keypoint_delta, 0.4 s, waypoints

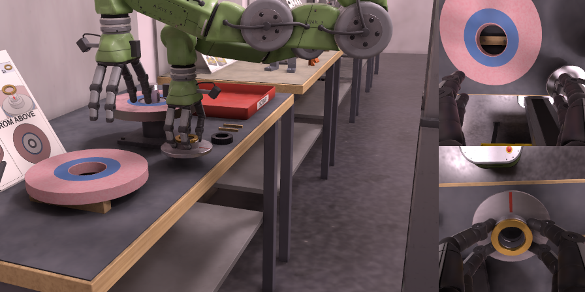R -87 381 1154, 0 100 0, -37 0 -93, 40, tips 19 -28 145, 18 28 145, -18 27 145, -18 -28 145. L -205 258 1016, 0 100 0, 37 0 93, 126, tips 18 74 147, 18 -74 147, -18 -74 147, -18 74 147. Base. Camera 439, -1 33 95, 100 2 0

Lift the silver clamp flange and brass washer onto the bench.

R500517500494500486505499514t499528489i503461481m503461481r503541481 L501500500 B500500500
